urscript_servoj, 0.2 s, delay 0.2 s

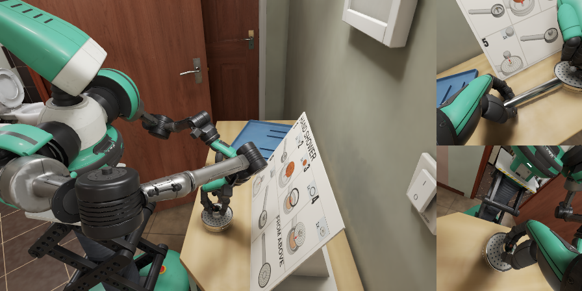R joints 107 26 -111 81 -44 88 68, 438 -67 46, 0 -1 -100, -94 35 0, 19, tips 15 29 125, 24 63 125, 5 63 126, -10 43 56, -22 42 51. L joints 21 39 -23 130 36 -77 46, 451 107 19, -3 -34 -94, -100 9 0, 19, tips 14 -29 125, 23 -63 126, 7 -64 125, -10 -43 56, -22 -42 51. Torso joints 230. Base. Camera 558 -614 611, -15 83 -53, 99 13 -8
servoj([1.8759, 0.4478, -1.9355, 1.4150, -0.7637, 1.5380, 1.1790]) # right
rq_move(205) # right
set_thumb([0.015, 0.029, 0.125]) # right
set_index([0.024, 0.063, 0.125]) # right
set_middle([0.005, 0.063, 0.126]) # right
set_ring([-0.010, 0.043, 0.056]) # right
set_little([-0.022, 0.042, 0.051]) # right
servoj([0.3623, 0.6854, -0.3986, 2.2685, 0.6369, -1.3446, 0.8013]) # left
rq_move(205) # left
set_thumb([0.014, -0.029, 0.125]) # left
set_index([0.023, -0.063, 0.126]) # left
set_middle([0.007, -0.064, 0.125]) # left
set_ring([-0.010, -0.043, 0.056]) # left
set_little([-0.022, -0.042, 0.051]) # left
set_torso([0.230])
set_base([0.000, 0.000, 0.0000])

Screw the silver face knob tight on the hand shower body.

servoj([1.8963, 0.5830, -1.9453, 1.5447, -0.7362, 1.3115, 1.4724]) # right
rq_move(245) # right
set_thumb([0.018, 0.055, 0.116]) # right
set_index([0.022, 0.050, 0.121]) # right
set_middle([0.005, 0.051, 0.121]) # right
set_ring([-0.010, 0.042, 0.056]) # right
set_little([-0.021, 0.041, 0.051]) # right
servoj([0.3625, 0.6860, -0.3991, 2.2678, 0.6376, -1.3444, 0.7996]) # left
rq_move(245) # left
set_thumb([0.017, -0.045, 0.120]) # left
set_index([0.022, -0.051, 0.122]) # left
set_middle([0.006, -0.058, 0.123]) # left
set_ring([-0.011, -0.042, 0.056]) # left
set_little([-0.021, -0.041, 0.051]) # left
